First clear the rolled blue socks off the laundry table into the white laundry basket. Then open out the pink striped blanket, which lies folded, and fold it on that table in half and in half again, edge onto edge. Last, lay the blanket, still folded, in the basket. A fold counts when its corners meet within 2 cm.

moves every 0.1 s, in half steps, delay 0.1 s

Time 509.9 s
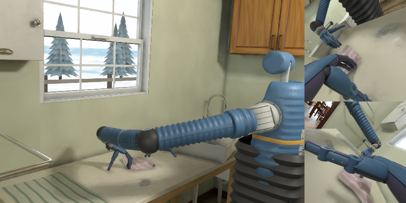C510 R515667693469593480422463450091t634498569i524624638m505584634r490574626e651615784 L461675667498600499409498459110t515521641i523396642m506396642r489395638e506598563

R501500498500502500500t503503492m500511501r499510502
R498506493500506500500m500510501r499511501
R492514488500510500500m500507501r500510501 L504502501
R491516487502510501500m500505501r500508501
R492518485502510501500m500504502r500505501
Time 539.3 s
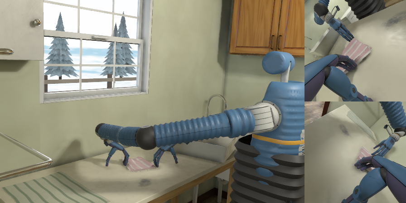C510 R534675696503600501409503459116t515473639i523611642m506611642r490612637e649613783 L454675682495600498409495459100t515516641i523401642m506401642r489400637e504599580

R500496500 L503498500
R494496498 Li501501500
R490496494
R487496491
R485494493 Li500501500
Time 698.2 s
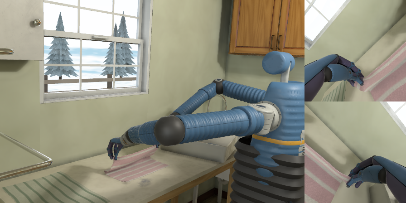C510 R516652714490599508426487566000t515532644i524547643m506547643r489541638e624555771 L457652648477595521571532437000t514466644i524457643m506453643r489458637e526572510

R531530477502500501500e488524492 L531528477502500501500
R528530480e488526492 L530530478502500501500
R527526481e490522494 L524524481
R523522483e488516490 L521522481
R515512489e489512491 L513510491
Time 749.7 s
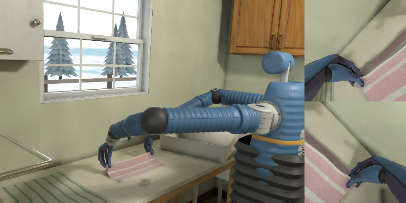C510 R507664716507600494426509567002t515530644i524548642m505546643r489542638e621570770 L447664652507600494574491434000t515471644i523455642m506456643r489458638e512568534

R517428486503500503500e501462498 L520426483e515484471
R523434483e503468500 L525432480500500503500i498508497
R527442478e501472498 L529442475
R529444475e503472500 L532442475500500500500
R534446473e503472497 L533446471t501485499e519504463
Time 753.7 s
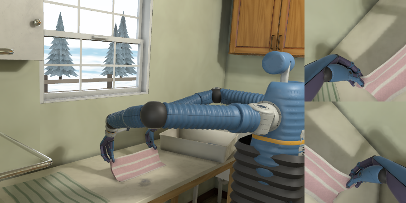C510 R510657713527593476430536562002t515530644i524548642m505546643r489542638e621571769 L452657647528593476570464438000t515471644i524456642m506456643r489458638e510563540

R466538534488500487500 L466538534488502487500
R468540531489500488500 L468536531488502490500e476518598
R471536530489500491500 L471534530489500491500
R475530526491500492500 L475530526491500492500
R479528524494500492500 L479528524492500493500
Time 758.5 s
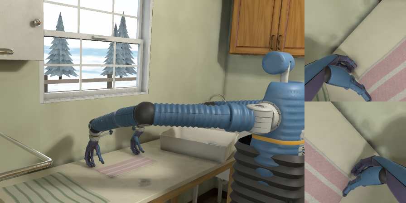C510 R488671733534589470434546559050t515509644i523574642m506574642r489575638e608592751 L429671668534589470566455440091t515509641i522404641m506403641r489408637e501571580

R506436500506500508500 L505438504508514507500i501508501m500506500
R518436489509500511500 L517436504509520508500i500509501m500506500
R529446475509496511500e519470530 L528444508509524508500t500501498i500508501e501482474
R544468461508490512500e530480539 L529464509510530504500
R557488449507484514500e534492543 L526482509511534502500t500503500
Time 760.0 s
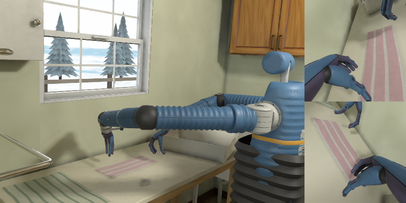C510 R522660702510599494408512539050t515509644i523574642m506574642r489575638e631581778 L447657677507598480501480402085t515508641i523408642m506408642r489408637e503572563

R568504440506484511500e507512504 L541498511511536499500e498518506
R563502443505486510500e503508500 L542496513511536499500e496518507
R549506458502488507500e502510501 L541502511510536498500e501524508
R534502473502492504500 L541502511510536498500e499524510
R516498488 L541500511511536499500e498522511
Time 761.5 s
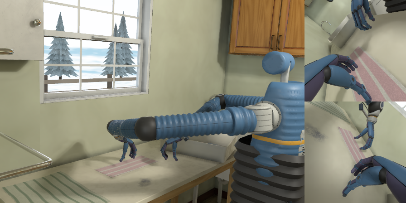C510 R540662686500600500403500524050t515509644i523574642m506574642r489575638e633582780 L471668687501600500433500426085t515508641i523408642m506408642r489408637e504585566

L507506504
hold
hold
hold
L504510495
L504524493
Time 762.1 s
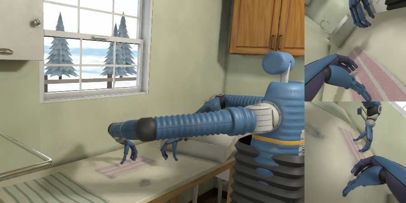C510 R540662686500600500403500524050t515509644i523574642m506574642r489575638e633582780 L472671688501600500433500425085t515508641i523408642m506408642r489408637e503586567

L504526493
L504516498
L504508501
hold
L503504500500500500500
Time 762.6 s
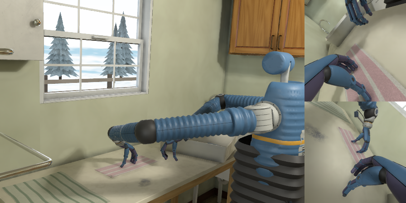C510 R540662686500600500403500524050t515509644i523574642m506574642r489575638e633582780 L472676687501600500433501425085t515509641i523409642m506409642r489408637e504589567

hold
hold
Lt500495501i500504500m500503500r500504500
Lt500494501i500507500m500507500r500507500
L503502500499500502500i500510500m500505500r500505500
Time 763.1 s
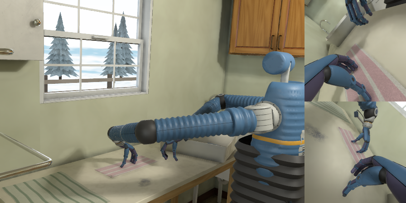C510 R540662686500600500403500524050t515509644i523574642m506574642r489575638e633582780 L472676687501600501433501425083t515508641i523410642m506410642r489410637e504589567

Lt500494501i500505500m500505500r500505500
Lt499495501i500505500m500505500r500505500
L506502500499500502500t499495501
hold
Lt500499500i500501500m500500501r500502500
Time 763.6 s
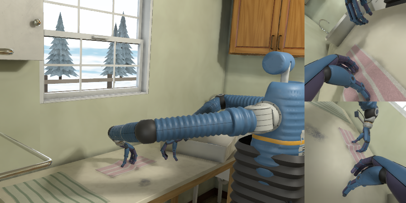C510 R540662686500600500403500524050t515509644i523574642m506574642r489575638e633582780 L472676687500600500433500425070t515503642i523417642m506418642r489418637e504589567

Lt500491502i499505500m500503500r500505500
Lt501483503i499510499m500505499
Lt501477504i499513499m500507499
Li500511498m500506499r500504500
Lt501503500i501494501m500497501r500496500
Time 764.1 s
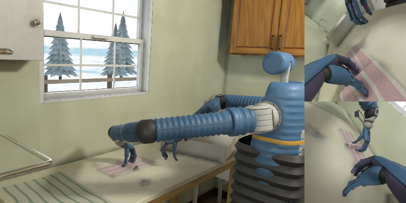C510 R540662686500600500403500524050t515509644i523574642m506574642r489575638e633582780 L472676687500600499434499425051t514492644i522428641m506424641r489423637e504588567

Lt501509498i501489501m500494501r500495500
Lt501512497m500494501
Lt501509497
Lt501506498
R503496500 Li500499501
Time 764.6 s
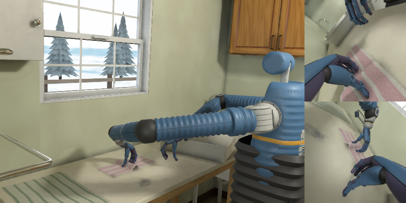C510 R540662686500600500403500524050t515509644i523574642m506574642r489575638e633582780 L472676688500600499433499425064t515498643i523420642m506419642r489419637e504588567

L501502498500500500500t500498500i500503500m500503500r500503500
L503502500499500502500t500495500i500505500m500505500r500505500
L504502501t499495501
Lt499495500i500505500m500505500r500505500
L506500500t500495500i500504500m500505500r500505500
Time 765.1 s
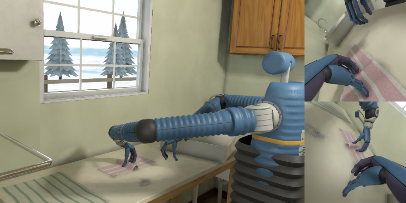C510 R540662686500600500403500524050t515509644i523574642m506574642r489575638e633582780 L472676688499600499433498425057t515496643i523424642m506423642r489423637e504588567

Li500504500m500505500r500505500
L504500501t500495500i500504500m500505500r500505500
L506500502t500495500i500504500m500505500r500505500
L507500504501500498500t500495500i500504500m500505500r500505500
L507500504t500495500i500504500m500505500r500505500
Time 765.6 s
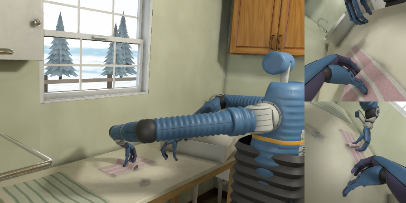C510 R540662686500600500403500524050t515509644i523574642m506574642r489575638e633582780 L472676688499600499433498426044t515489644i523430642m506431642r489431637e504588567

Lt500495500i500504500m500505500r500505500
L506500502503500497500t500495500i500504500m500505500r500505500
L507500504t500495500i500504500m500505500r500505500
Lt500495500i500504500m500505500r500505500
L506500502501500498500t500495500i500504500m500505500r500505500
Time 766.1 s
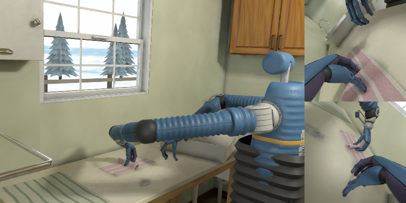C510 R540662686500600500403500524050t515509644i523574642m506574642r489575638e633582780 L473675689500600500433500425031t515484644i523436642m506439642r490439637e504589567

L506500502t500495500i500504500m500505500r500505500
L507500504t500495500i500504500m500505500r500505500e499502510
L507500504503500497500t500495500i500504500m500505500r500505500
Lt500495500i500504500m500505500r500505500
L504500498503500497500t500495500i500504500m500505500r500505500
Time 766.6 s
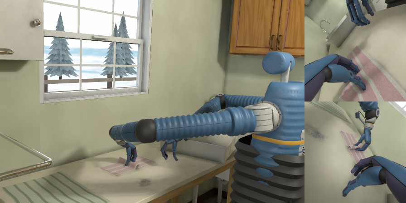C510 R540662686500600500403500524050t515509644i523574642m506574642r489575638e633582780 L474675690501600501433502425020t514479644i523442642m506446642r489447638e504588568

L504500498t501500500i500504500m500505500r500506500
Li500504500m500506499r500506499
Lt501500500i500505500m500506499r500506500
Li500505500m500507499r500506500
Li500505500
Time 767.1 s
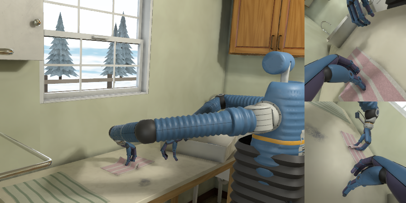C510 R540662686500600500403500524050t515509644i523574642m506574642r489575638e633582780 L474675690502600502433503426016t514480644i523448642m506451643r489454638e504589568

Lt500499500i500505500m500502499
Lt500499500i499506500
Li499506500
Li499507499
Lt501493501i499504498m500504499
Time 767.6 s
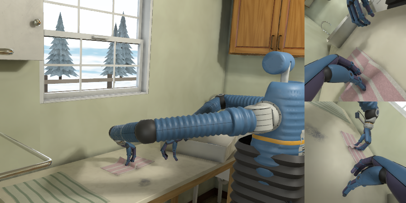C510 R540662686500600500403500524050t515509644i523574642m506574642r489575638e633582780 L474675690502600502433503426013t514481644i523454643m506452643r489458638e504589568

Lt501486501i498506496m500506498
Lt501478500i497509495m499507497
hold
Li498508496
L503500500m500507497
L503498500
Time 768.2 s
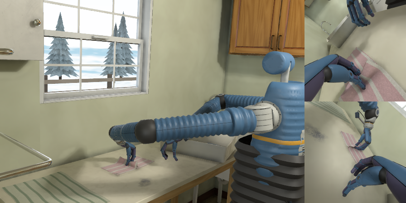C510 R540662686500600500403500524050t515509644i523574642m506574642r489575638e633582780 L474675690502600502433503426007t515478645i523457642m506454643r489457638e504589567

Lt501480499
Lm500507496
L504496498i498508496
Li497509496m500508496
L503496500
L503494500t501480499
hold
L503492500
L503490500i498510495m499508496
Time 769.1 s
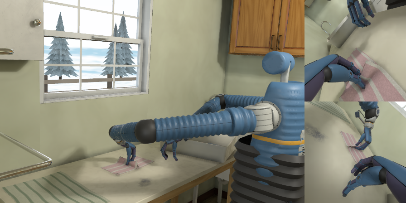C510 R540662686500600500403500524050t515509644i523574642m506574642r489575638e634582780 L474675690502600502433503425006t515476645i522457642m507454643r489457638e504589567

L503486500
L503480500m499508496
L504472501
L504466501i497511495
L503464500t500481499
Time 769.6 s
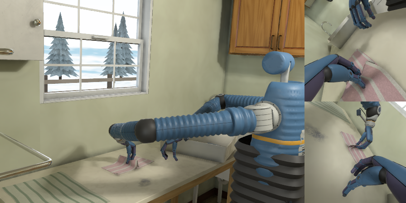C510 R540662686500600500403500524050t515509644i523574642m506574642r489575638e633582780 L474671690502600502433503425005t516475645i523457642m506455643r489457638e504587566

L503466500e498490506
L502476501e498490509
hold
L503494500
hold
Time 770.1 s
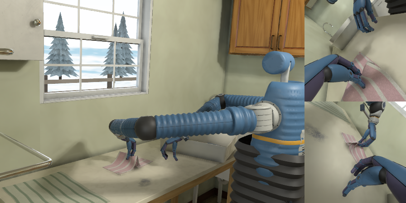C510 R540662686500600500403500524050t515509644i523574642m506574642r489575638e634582780 L474665690503600502433503425004t516475645i523457642m506455642r489457638e503584566

hold
hold
L503486500t500479499m500508496
L503476500t501478499i497512494
L503466500
L503464500t500478498m499508496
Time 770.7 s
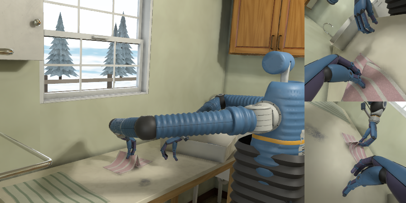C510 R540662686500600500403500524050t515509644i523574642m506574642r489575638e633582780 L474663690503600502433503425004t516475645i523457642m507456643r489457638e504584565

L503476500t500477498
Lm499508496
L503496500i495513494m499508496
hold
hold
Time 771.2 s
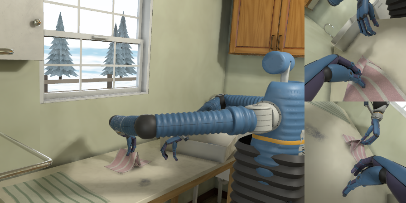C510 R540662686500600500403500524050t515509644i523574642m506574642r489575638e634582780 L474659690503600502433503425003t516475645i523457643m506457643r489457638e503582565

hold
hold
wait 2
L503480500
L503464500
L504448501e499482502
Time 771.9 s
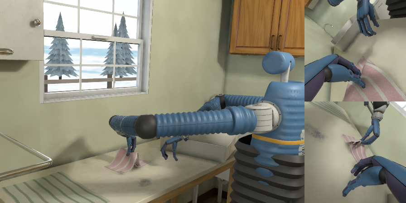C510 R540662686500600500403500524050t515509644i523574642m506574642r489575638e633582780 L474658690503600502433503425003t516475645i523457643m506457643r489457638e503582564

R503496500 L504446501e499478502
L502460501
hold
hold
hold
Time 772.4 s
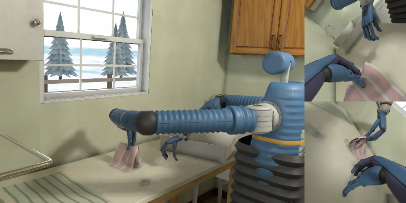C510 R540662686500600500403500524050t515509644i523574642m506574642r489575638e633582780 L474649690502600502433503425003t516475645i523457643m506457643r489457638e503578564

hold
hold
hold
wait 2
L503478500499500502500
L503458497
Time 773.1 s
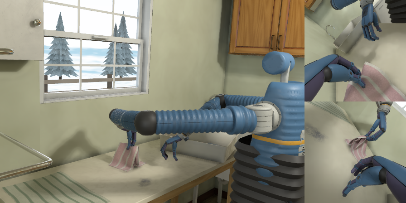C510 R540662686500600500403500524050t515509644i523574642m506574642r489575638e633582780 L474649690503600502433503425003t516475645i523457643m506457643r489457638e503578564

L501446496497500503500
L500444497
L500444497497500503500
L500446497497500503500e499476504
L500452497497500503500
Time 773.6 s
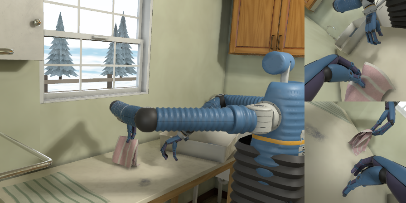C510 R540662686500600500403500524050t515509644i523574642m506574642r489575638e633582780 L473636689500600500433500425003t516475645i523457643m506457642r489457638e503574562

L501460498
L501474498
hold
hold
hold
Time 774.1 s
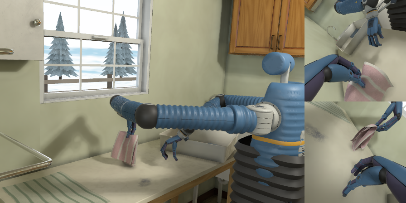C510 R540662686500600500403500524050t515509644i523574642m506574642r489575638e633583780 L473630688499600499433499425003t516475645i523457643m506457642r489457638e504570562

hold
hold
hold
hold
L503494500
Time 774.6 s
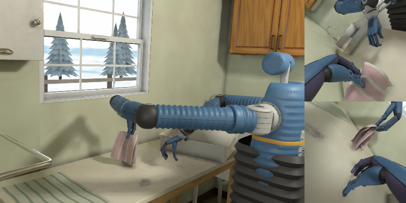C510 R540662686500600500403500524050t515509644i523574642m506574642r489575638e633583780 L473630688499600499433499425003t516475645i523457643m506457642r489457638e504570562

hold
hold
hold
hold
hold
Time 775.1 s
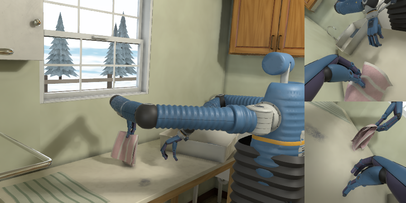C510 R540662686500600500403500524050t515509644i523574642m506574642r489575638e633583780 L473630688499600499433499425003t516475645i523457643m506457642r489457638e504570562

L498484493
L491472487
L487466481
L487466481
L489470482
L491474487
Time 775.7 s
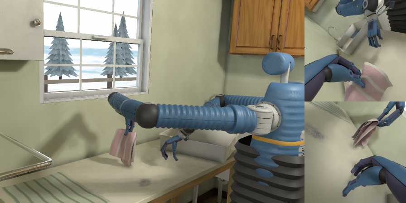C510 R540662686500600500403500524050t515509644i523574642m506574642r489575638e633583780 L470624685499600499433499425003t516475645i523457643m506457642r489457638e504568560

L495484493
L501490498
hold
hold
hold
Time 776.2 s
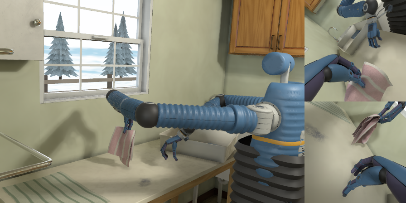C510 R540662686500600500403500524050t515509644i523574642m506574642r489575638e634583780 L468621683499600499433499425003t516475645i523457643m506457642r489457638e504568559

hold
hold
hold
hold
hold
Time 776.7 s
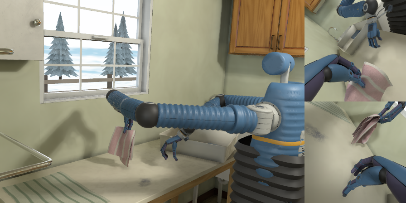C510 R540662686500600500403500524050t515509644i523574642m506574642r489575638e633583780 L468621683499600499433499425003t516475645i523457643m506457642r489457638e504568559

hold
hold
hold
hold
hold
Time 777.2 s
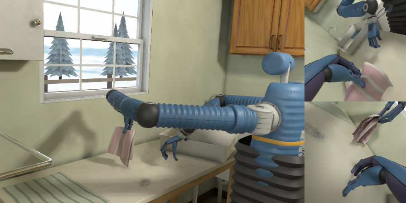C510 R540662686500600500403500524050t515509644i523574642m506574642r489575638e633583780 L468621683499600499433499425003t516475645i523457643m506457642r489457638e504568559

hold
R502496501500498500500 L500498497
R489494504500492500500t500496499i500504500m500504500r500503500 L489504485e500502500
R474492509500484500500t500493499i500507500m500507500r500507500 L477512469e501506493
R458488514500476500500t500489498i500510500m500510500r500510500 L469516460e502510489
R450490518498470499500t500488498i500511500m500511500r500511500 L466520457e501514490
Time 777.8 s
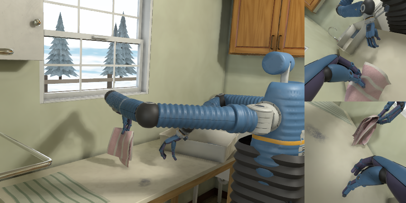C510 R537661687500600500402500518056t515507644i523577642m506577642r489578638e633581780 L465623680499600499433499425003t516475645i523457643m506457642r489457638e504568558

R443488520500466497500t500488498i500511500m500511500r500511500 L464518459e500512494
R442486521500466497500t500489501i500511500m500511500r500511500 L466518460e502510491
R442488516498466499500t500488499i500511500m500511500r500511500 L469518460499500502500
R438488510498466499500t500489499i500511500m499511500r500511500 L470516461
R432492502500466500500t500488497i500511500m499511500r500511500 L470518464
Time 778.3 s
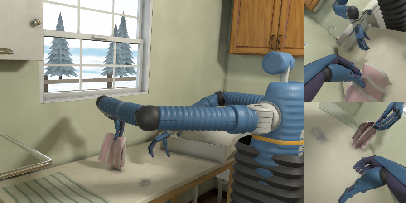C510 R522660692503600501401503489090t515490643i523594642m507595642r489595638e631576778 L455629669499600499433499425003t516475645i523457643m506457642r489457638e505570553

R429498494500468500500t500489498i500511500m500511500r500511500 L469520463
R430504487500470500500t500491497i500509500m500509500r500509500 L470516464
R431506482500472500500e443520443 L472512465
R432506478501474498500 L475506468e498504506
R432506478501474498500 L478500470e500500503
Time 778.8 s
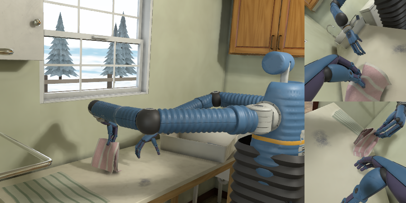C510 R502660690505600502408505461116t515474639i523610642m506610642r489611638e620577768 L447635659499600499433499425003t516475645i523457643m506457642r489457638e506573551

R432504478500474500500e447558430 L487494481
R436508479500476500500e454582428
R449504482502480501500e461584432
R464504487502486501500e473570442
R481500494502492501500e480540459
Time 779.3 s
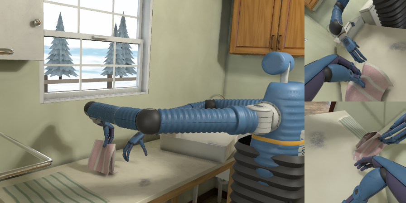C510 R486663684506600503418507443116t515473638i523611642m506611642r489611638e609591752 L443636655499600499433499425003t516475645i523457643m506457642r489457638e506572550

hold
hold
hold
hold
hold
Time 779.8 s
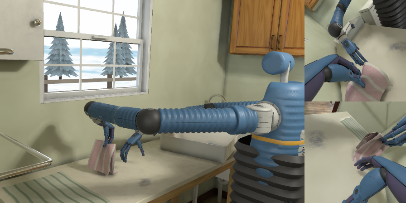C510 R482663683506600504422507438116t515473638i523611642m506611642r489611638e607595749 L443635655499600499433498425003t516475645i523457643m506457642r489457638e506572550

hold
hold
hold
hold
hold
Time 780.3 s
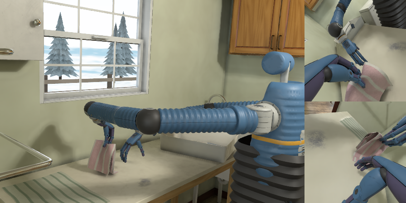C510 R482663683506600505421507439116t515473638i523611642m506611642r489611638e607595749 L443635655499600499433498425003t516475645i523457643m506457642r489457638e506572550

hold
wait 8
R485502493
R468510485
R460514479
R459514477
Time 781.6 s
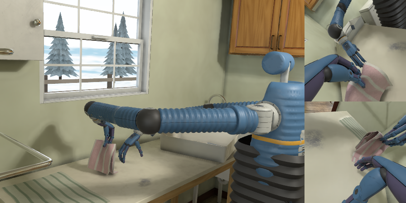C510 R478665682506600504421507439116t515473638i523611642m506611642r489611638e605596744 L443635655499600499433498425003t516475645i523457643m506457642r489457638e506572550

R457514479
R457514479
R465514483
R473516485
R482518490
